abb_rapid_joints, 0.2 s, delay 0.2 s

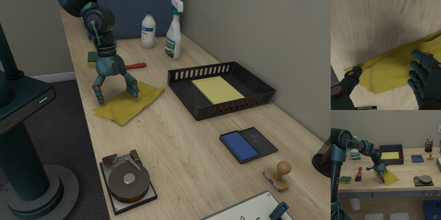R joints -17 22 113 9 34 -40, 543 114 29, 21 -7 -97, 61 79 8, 96, tips 0 -58 144, 35 56 147, 12 56 147, -12 56 147, -35 56 147. Camera 897 -433 483, -23 75 -62, 93 36 9
MoveAbsJ [-17.0,21.9,112.9,8.8,34.2,-40.5], vmax, fine, tool0;
g_MoveTo 95.6;
Set_thumb [0.0,-57.8,144.2];
Set_index [34.5,56.3,146.8];
Set_middle [11.5,56.0,146.7];
Set_ring [-11.5,56.0,146.9];
Set_little [-34.5,56.2,146.7];

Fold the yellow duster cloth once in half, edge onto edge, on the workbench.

MoveAbsJ [-16.9,22.6,113.4,8.8,33.0,-40.0], vmax, fine, tool0;
g_MoveTo 96.4;
Set_thumb [0.0,-57.9,144.1];
Set_index [34.5,56.7,146.8];
Set_middle [11.5,55.8,146.7];
Set_ring [-11.5,55.9,146.8];
Set_little [-34.5,56.1,146.6];
